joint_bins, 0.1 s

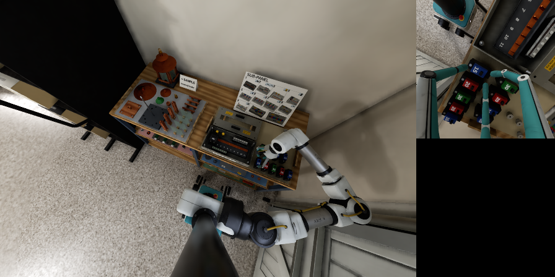R joints 87 64 -80 119 -91 95 -124, 415 -231 94, 0 0 -100, 100 -3 0, 51, tips 0 -56 199, 18 10 200, -17 10 200. Torso joints 310. Base. Camera 88 11 990, 35 14 -93, 36 -93 -1

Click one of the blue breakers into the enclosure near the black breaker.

126 128 127 128 126 126 128 75 128 128 128 128 128 128 128 128 128 128 128 128 128
